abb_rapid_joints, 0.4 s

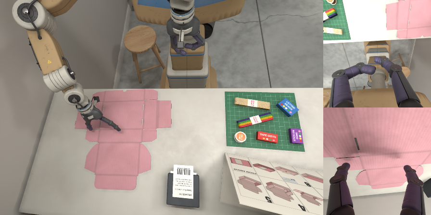R joints 85 45 -115 75 -40 -3 33, 517 -375 847, 35 10 -93, 0 99 11, 126, tips 0 -75 146, 0 74 146. L joints 125 -9 -97 99 -72 32 -69, 284 -4 1089, 0 0 -100, 0 -100 0, 0, tips 0 0 146, 0 -11 108. Torso joints 553. Base. Camera 659 20 1573, -33 -16 -93, -8 99 -15
T_ROB_R: MoveAbsJ [84.6,45.2,-115.0,74.9,-39.9,-2.6,32.5], vmax, fine, tool0;
T_ROB_R: g_MoveTo 126.1;
T_ROB_R: Set_thumb [0.0,-74.9,145.7];
T_ROB_R: Set_index [0.0,74.4,146.3];
T_ROB_L: MoveAbsJ [125.2,-9.0,-97.0,98.5,-71.6,31.7,-69.3], vmax, fine, tool0;
T_ROB_L: g_MoveTo 0.0;
T_ROB_L: Set_thumb [0.0,-0.1,146.0];
T_ROB_L: Set_index [0.0,-11.0,108.0];
Set_torso [552.6];
Set_base [0.0,0.0,0.0];

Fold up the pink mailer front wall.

T_ROB_R: MoveAbsJ [80.8,41.9,-115.7,56.0,-35.3,9.3,23.9], vmax, fine, tool0;
T_ROB_R: Set_thumb [0.0,-74.3,145.6];
T_ROB_R: Set_index [0.0,73.6,146.8];
T_ROB_L: MoveAbsJ [125.2,-9.0,-97.0,98.6,-71.6,31.7,-69.3], vmax, fine, tool0;
T_ROB_L: Set_thumb [0.0,0.2,146.5];
T_ROB_L: Set_index [0.0,-10.6,108.5];
Set_base [0.1,-0.3,0.0];
